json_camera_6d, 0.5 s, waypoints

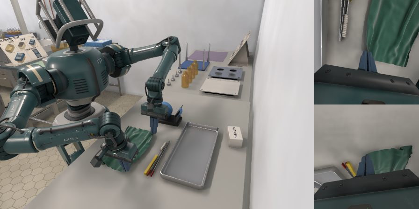R -109 220 715, 13 77 63, -91 -16 38, 2. L -15 115 903, -4 95 31, -91 -16 38, 2. Base. Camera 1440, -5 -88 -48
{"right": {"position": [-0.109, 0.220, 0.715], "rotation": [-0.387, 0.621, -0.682, -0.913, -0.156, 0.376], "gripper": 0.002}, "left": {"position": [-0.015, 0.115, 0.903], "rotation": [-0.406, 0.268, -0.874, -0.913, -0.157, 0.376], "gripper": 0.002}, "base": [0.000, 0.000, 0.000]}

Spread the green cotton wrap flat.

{"right": {"position": [-0.090, 0.233, 0.712], "rotation": [-0.387, 0.620, -0.682, -0.913, -0.154, 0.378], "gripper": 0.003}, "left": {"position": [0.005, 0.127, 0.900], "rotation": [-0.405, 0.267, -0.874, -0.913, -0.156, 0.376], "gripper": 0.003}, "base": [0.000, 0.000, 0.000]}
